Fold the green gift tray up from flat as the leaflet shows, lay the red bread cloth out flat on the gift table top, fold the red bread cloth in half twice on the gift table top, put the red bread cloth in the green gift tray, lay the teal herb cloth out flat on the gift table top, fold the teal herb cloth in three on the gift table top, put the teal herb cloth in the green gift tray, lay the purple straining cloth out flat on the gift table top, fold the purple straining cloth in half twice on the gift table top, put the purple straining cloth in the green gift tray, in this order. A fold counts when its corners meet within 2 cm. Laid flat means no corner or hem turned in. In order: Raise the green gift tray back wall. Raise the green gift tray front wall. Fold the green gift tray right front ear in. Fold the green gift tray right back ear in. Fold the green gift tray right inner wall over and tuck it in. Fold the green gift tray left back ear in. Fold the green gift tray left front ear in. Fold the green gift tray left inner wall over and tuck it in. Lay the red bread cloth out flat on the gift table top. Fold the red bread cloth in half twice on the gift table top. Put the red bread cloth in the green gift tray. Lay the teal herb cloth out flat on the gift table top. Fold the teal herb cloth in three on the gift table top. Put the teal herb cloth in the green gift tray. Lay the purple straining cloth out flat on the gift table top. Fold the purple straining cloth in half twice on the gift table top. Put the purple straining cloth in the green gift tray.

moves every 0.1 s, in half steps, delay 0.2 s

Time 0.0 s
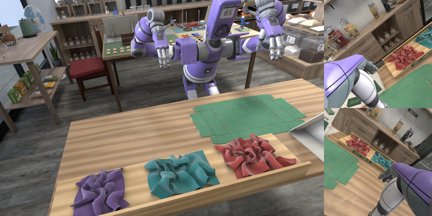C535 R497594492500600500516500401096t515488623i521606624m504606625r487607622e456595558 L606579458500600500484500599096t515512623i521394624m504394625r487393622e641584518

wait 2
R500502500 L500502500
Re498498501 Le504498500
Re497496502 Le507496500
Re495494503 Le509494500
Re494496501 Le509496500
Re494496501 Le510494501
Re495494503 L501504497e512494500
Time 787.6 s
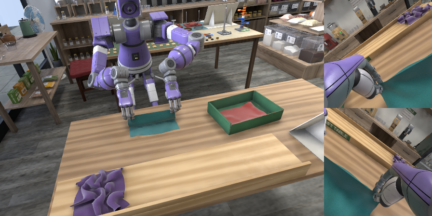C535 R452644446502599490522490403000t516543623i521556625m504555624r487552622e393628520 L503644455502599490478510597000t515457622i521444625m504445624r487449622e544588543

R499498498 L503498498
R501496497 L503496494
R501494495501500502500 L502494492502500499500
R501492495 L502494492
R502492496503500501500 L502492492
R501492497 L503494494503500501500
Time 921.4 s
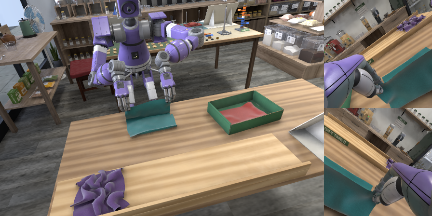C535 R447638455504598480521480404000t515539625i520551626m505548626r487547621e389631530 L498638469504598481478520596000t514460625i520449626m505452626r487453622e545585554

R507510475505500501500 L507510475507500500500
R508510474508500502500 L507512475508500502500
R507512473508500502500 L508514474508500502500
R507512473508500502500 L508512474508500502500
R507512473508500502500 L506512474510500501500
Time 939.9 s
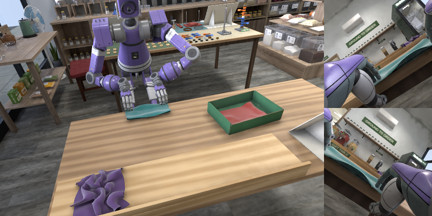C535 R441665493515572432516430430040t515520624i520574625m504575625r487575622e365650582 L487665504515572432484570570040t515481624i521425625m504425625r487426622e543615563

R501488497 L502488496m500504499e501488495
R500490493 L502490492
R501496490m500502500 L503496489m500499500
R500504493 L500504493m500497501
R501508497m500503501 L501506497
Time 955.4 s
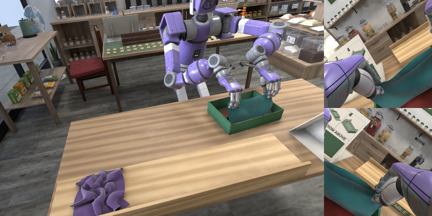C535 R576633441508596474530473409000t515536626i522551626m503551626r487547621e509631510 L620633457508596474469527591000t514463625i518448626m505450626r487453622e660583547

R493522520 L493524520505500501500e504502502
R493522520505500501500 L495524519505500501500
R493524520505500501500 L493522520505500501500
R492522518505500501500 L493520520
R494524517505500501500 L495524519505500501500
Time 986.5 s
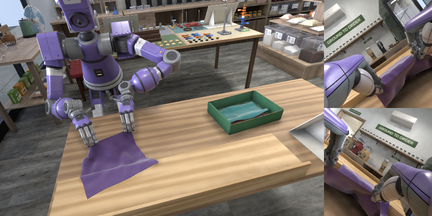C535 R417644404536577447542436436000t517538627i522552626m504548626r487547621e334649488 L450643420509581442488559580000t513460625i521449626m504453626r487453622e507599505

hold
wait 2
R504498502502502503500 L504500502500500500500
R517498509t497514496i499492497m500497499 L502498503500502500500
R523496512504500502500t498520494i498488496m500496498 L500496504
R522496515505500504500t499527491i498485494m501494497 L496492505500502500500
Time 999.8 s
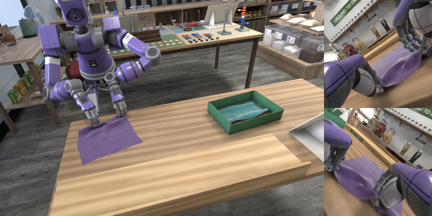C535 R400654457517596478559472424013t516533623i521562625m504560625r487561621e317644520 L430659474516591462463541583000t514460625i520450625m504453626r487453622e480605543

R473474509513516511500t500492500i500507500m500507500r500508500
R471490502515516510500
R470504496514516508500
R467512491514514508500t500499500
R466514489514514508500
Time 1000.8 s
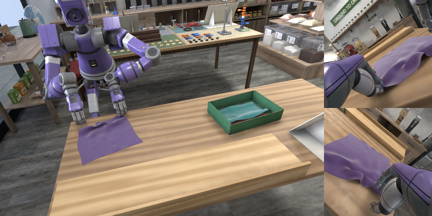C535 R385652458501600499537499407036t515521624i521572625m504572625r488573621e319641515 L430659474516591462463541583000t514460625i520450625m504453626r487453622e480605543

R500500500
R499500503
R499508505
R499514510
R495518512
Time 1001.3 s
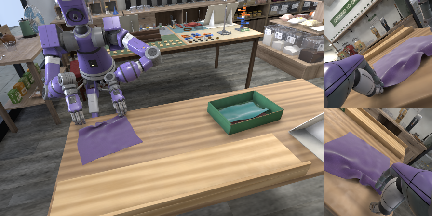C535 R384653458500600501536500407036t515521624i521572625m504572625r488573621e319641515 L430659474516591462463541583000t514460625i520450625m504453626r487453622e480605543

R496516509
R501512495
R507506480
R509502472
R510500469
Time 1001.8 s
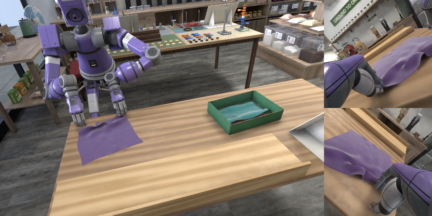C535 R383656458500600501536500407036t515521624i521572625m504572625r488573621e318643517 L430659474516591462463541583000t514460625i520450625m504453626r487453622e480605543

R510502469501500502500
R509504472504500502500
R509504472
R509504472503502501500
R508504477505502501500e507482480
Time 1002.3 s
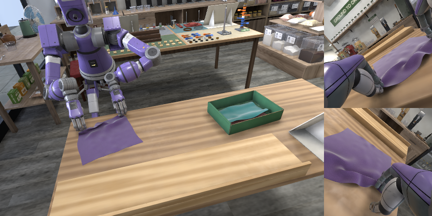C535 R386657450499600503536503407036t515521624i521572625m504572625r488573621e322640513 L430659474516591462463541583000t514460625i520450625m504453626r487453622e480605543

R505506481e499480478
R503508482503500501500e498482480
R505506481504500502500e503482482
R507506480504500502500
R508508482504500500500
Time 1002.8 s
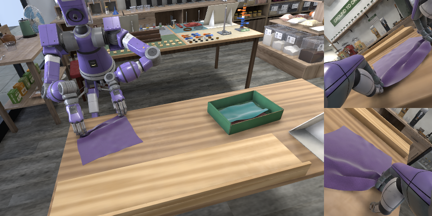C535 R387659445498600506536507407036t515521624i521572625m504572625r488573621e324635508 L430659474516591462463541583000t514460625i520450625m504453625r487453622e480605543

hold
R500502496
hold
hold
hold
R502502496
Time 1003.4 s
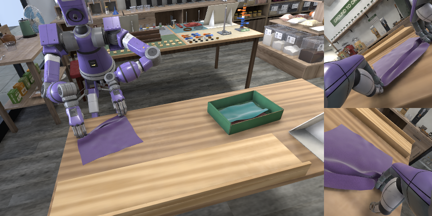C535 R389660442497600509536509407036t515521624i521571625m504572625r488573621e326633506 L430659474516591462463541583000t514460625i520450625m504453625r487453622e480605543

R503504494
R503506494i500502501
R502508496
Ri500504501
R498508501501500502500i500505501
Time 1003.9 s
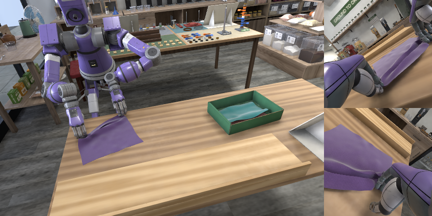C535 R389660441498600509536509407035t515521624i521570625m504572625r488573621e326632505 L430659474516591462463541583000t514460625i520450625m504453625r487453622e480605543

R492506509i500506501
R486506520i500507501
R482508524501502502500
R481508527501504502500
R483510526i500499500
R481510527504502502500i500497500
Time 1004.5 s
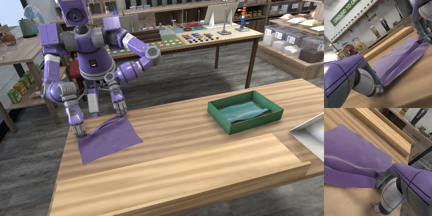C535 R387660444498600508535508407038t515521624i521577626m504572625r488573621e324634507 L430659474516591462463541583000t514460625i520450625m504453625r487453622e480605543

R481510527504502502500i500496499
R483510526504502502500i500495499
R488510519i500495499
Ri500496500
hold
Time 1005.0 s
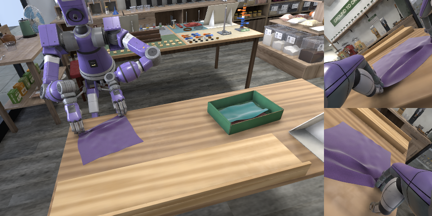C535 R383660450498600507533508406037t515521624i521575625m504572625r488573621e319637511 L430659474516591462463541583000t514460625i520450625m504453625r487453622e480605543

Ri499497501
R499508503503500501500
R500508507503502501500 L501500502
R498508517i500499500 L506500506500504500500
R499508526503502501500 L509500508500508500500
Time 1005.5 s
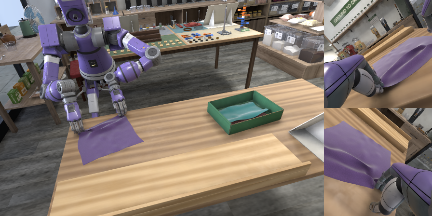C535 R382660451498600508533508406035t515521624i521571626m504572625r488573621e319638511 L430659474516591462463541583000t514460625i520450625m504453625r487453622e480605543

R499508531503504501500i501500500 L510500510500508500500
R501506530i500501500 L509500508500508500500
R501506530502504503500i500501500 L509500508500508500500
R501506530i500501500 L511500507500508500500
R499506531503504501500 L512500509500508500500
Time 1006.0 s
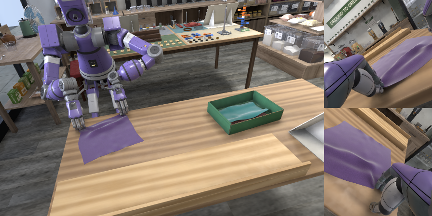C535 R382660457498600508530508405036t515521624i521571625m504572625r488573621e318640514 L432659476514591461469541586000t514460625i520450625m504453625r487453622e483603547

R501506530 L512500509500508500500
R506506531503504501500i501500500 L513500511500508500500e515484522
R511506531 L516500512500508500500
R513506532501502502500 L518500511501508502500
R511506531501504502500 L518502511501506502500
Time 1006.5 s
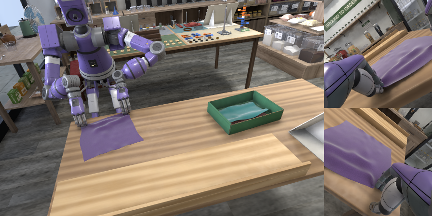C535 R383660464499600508526508404036t515521624i521572625m504572625r488573621e318642517 L436659478511591460476541588000t514460625i520450625m504453626r487453622e487600553

R511506531 L518500511500506500500
R511506531503502501500e506506506 L518502511500506500500
R512506533503504501500e506506506 L518500511500508500500
R510506526i500500501 L512500509500506500500
hold
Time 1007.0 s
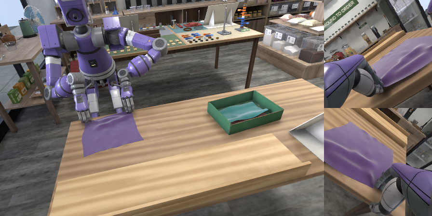C535 R386660472499600508524508403036t515521624i521572625m504572625r488573621e320644520 L440659481508591460481541589000t514460625i520450625m504453626r487453622e490597560

R501506506
hold
R499508503 L502500499
hold
R499502503
R500496500
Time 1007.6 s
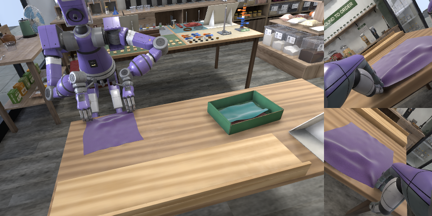C535 R387660474499600508522508403036t515521624i521572626m504572625r488573621e321645520 L441659482507591460483541590000t514459625i520450625m504453626r487453622e492596563

R502488499i499500499
R501480497
R501474490i500500499
R502472480497500499500
R505470472496500500500e503480473
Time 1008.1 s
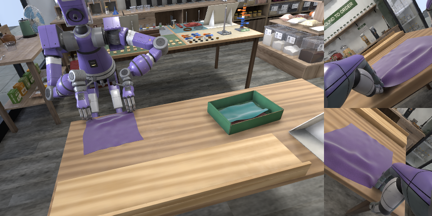C535 R387657474499600509523509403036t515521624i520572625m504572625r488573621e322644519 L442659482508591460482541590000t514459625i520450625m504453626r487453622e492596563

R504468470496500500500e494470462
R501478478497500499500e492476470
hold
hold
R500500500
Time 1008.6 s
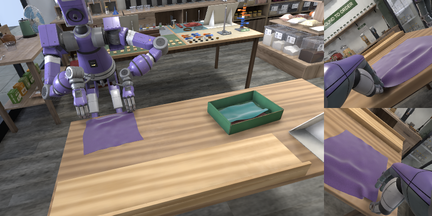C535 R388650468499600506523506403036t515521624i521572625m504572625r488573621e322639512 L442659482508591460482541590000t514459625i520450625m504453626r487453622e492596563

hold
R501510495
R504524486503500501500
R506532483505500501500
R506532483
R505528488503500501500
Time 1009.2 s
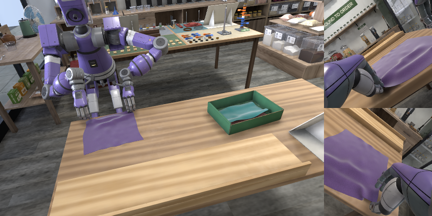C535 R388651467499600506523506403036t515521624i521572625m504572625r488573621e322639512 L441659482508591460482541590000t514459625i520450625m504453626r487453622e492596563

R501522495
R502518499
R500518500
R499512510497500499500
R494508522497500499500
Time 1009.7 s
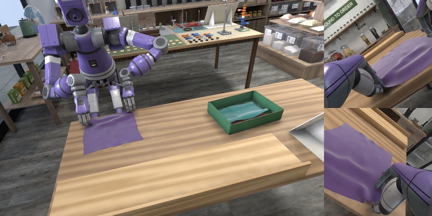C535 R389659464498600510522510403036t515521624i521572625m504572625r488573621e323640513 L441659482508591460482541590000t514459625i520450625m504453626r487453622e492596563

R492508530497500499500i500500501
R491508533497500499500
R493508532493500500500m500501501
R496510530487500498500
R495512528482500497500
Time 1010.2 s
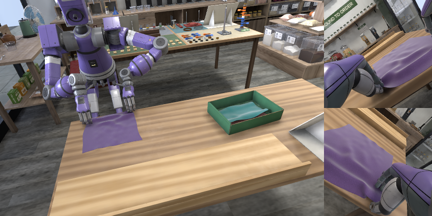C535 R388660469499600505522505403037t515521624i521574625m504572625r488573621e320642517 L441659482508591460482541590000t514459625i520450625m504453626r487453622e492596563

R495512528482500497500i500498500
R497512527482500497500m500499500
R496510525484500496500e473508522
R498508520489500497500
hold
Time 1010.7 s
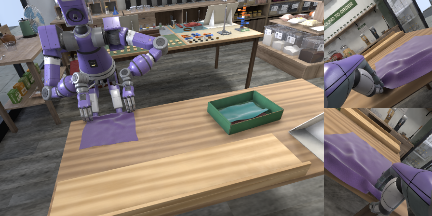C535 R387661475503599489522488403037t515521624i521573626m504574625r488573621e314646523 L441659482507591460482541590000t514459625i520450625m504453626r487453622e492596563

Rm500498500
hold
R499506503t500499500i500501499m500499500r500501500
R499510505490500499500
R495514512476500495500i500502500
R493516516467500491500t500499500m500500501r500501500
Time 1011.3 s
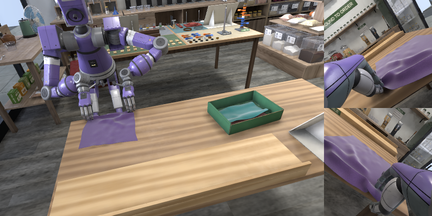C535 R387662477504598483522483404037t515521624i521572626m504573625r488573621e311647525 L442659482508591460482541590000t514459625i520450625m504453626r487453622e492596563

R494516517466500492500t500499500m500499500
R496516516466500492500
R496516514467500491500
R495514512468500493500e475502526
R495514512468500493500m500497499
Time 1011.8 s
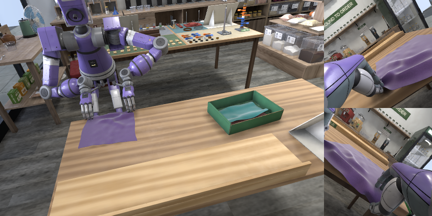C535 R386664479510589456520455413040t515520624i521574626m504576626r487575621e303649535 L441659482507591460482541590000t514459625i520450625m504453626r487453622e492596563

R498510508478500494500
R500506504492500498500m500497499
Rm500497500
hold
hold
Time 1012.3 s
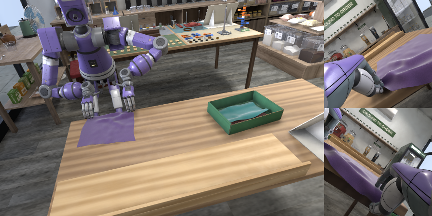C535 R386665481514577438517436425040t515520624i521575626m504575625r487575621e299650540 L441659482508591460482541590000t514459625i520450625m504453626r487453622e492596563

R498494504503500501500i500499499
R497486506504500500500
R499480505504500500500
R498476504508500502500m500501500
R500462491516500504500i500500501
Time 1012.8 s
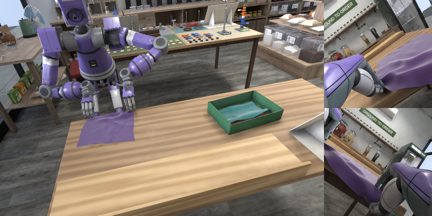C535 R385664481514578439518437424039t515520624i521574625m504573625r487575621e299650540 L442659482508591460482541590000t514459625i520450625m504453626r487453622e492596563

R501448481526500506500t500501500r500499500e525492458
R502440476531500505500t501504500m500499500e538490446
R502442471532500507500t500501500i500499500m500499500e547486441
R505462453533500509500e548482438
R509482431533500509500i500499500 L500500500
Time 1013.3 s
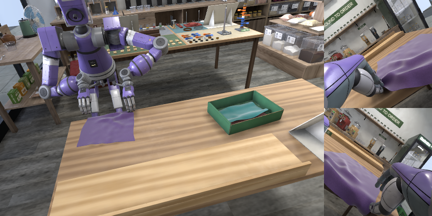C535 R385654479511588453519452414038t515521624i521574626m504573625r487574621e304649533 L441659482508591460482541590000t514459625i520450625m504453626r487453622e492596563

R508494417534500508500
R508496417533500506500i500499500r500499500
R509496419532500507500
R510496421530500508500t500501500
R511506427524500505500
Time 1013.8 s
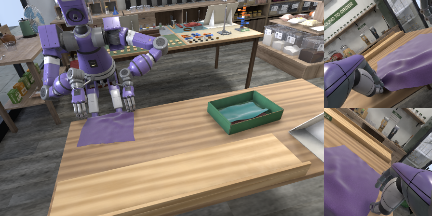C535 R387649462504598483522482404037t515521624i521573626m504573625r487574621e317642516 L441659482508591460482541590000t514459625i520450625m504453626r487453622e492596563

R511518434515500503500e522466467
R508524442510500501500e506464467
R508524442508500502500e509464467
R509526439508500502500e521468472
R510526441507500500500e528470480
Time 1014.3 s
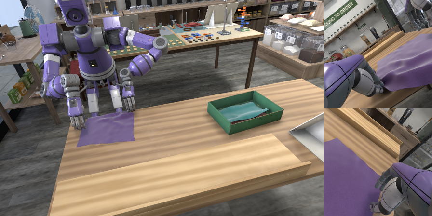C535 R389651444499600503523503403036t515521624i521572626m504573625r488573621e325631504 L441659482508591460482541590000t514459625i520450625m504453626r487453622e492596563

R505524465504502500500
R502524483500502500500
R500524496
R500520496
R503514489
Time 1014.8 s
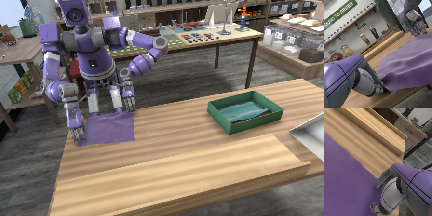C535 R391658433498599510522510403036t515522624i521572626m504573625r488573621e331625500 L442659482508591460482541590000t514459625i520450625m504453626r487453622e492596563

R505506481
R508506477
R508506477i500503500
R508506477i500504500
R508504477i500505501
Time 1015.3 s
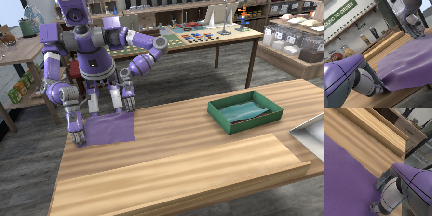C535 R392660430498600509522509403034t515522624i521570625m504572625r488573621e333624499 L441659482508591460482541590000t514459625i520450625m504453626r487453622e492596563

R505504476m500502501
R505504476i500504501
R507506475i500504501m500502501
R507506475i500504501
R507506475
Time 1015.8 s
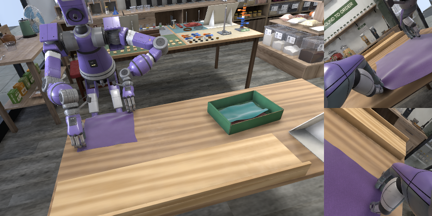C535 R394660424498600509522509403035t515522624i521571625m504572625r488573621e338619497 L441659482508591460482541590000t514459625i520450625m504453626r487453622e492596563

R506506478i500505501m500502501
R504506486
R500506496
Ri501504500
Ri501504500
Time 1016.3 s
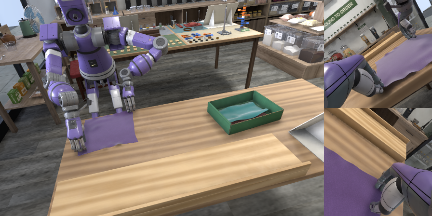C535 R396660418498600509522509403036t515522624i521572626m504572626r488573621e343613495 L441659482508591460482541590000t514459625i520450625m504453626r487453622e492596563

hold
R497506499
hold
Rm500502500
R497502499i500502500 Lt503481493i499512495m501505497
R498494501 L500500496t502489496i500505498m500500499r500496500
R497484502 L500500493t502496498i501499499m500496499r500494500
R498478504i499499500m500499500 L500500493t501506499i501491500m500488500r500492500
R496474509t500499500i499498500m500499500r500501500 Lt502500500i500494501m500495500r500496500
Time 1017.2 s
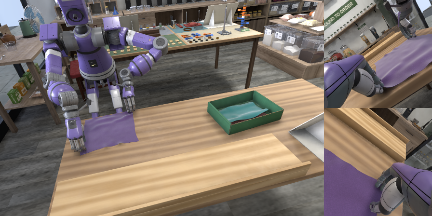C535 R396659418498600509522509403038t515522624i522575625m504574625r488573621e343613495 L441659482508591460482541590000t514460625i520451625m504452626r487452622e492596563

R495464524497500499500 L500498504503500501500t502505499i500489498m500492500r500492500
R490454535i500499500 L497496511504498500500t501502500i500495499m500498500r500496500
R489450541496500500500 L497496515504498500500t500508500i500492500m500492500r500491500
R489456545496500500500t500499500m500501500 L496494514507498500500t500504500i500497501m500497500r500496500
R489472553497500499500e463526507 L497484511513496502500t500508500i500493501m500492500r500492500
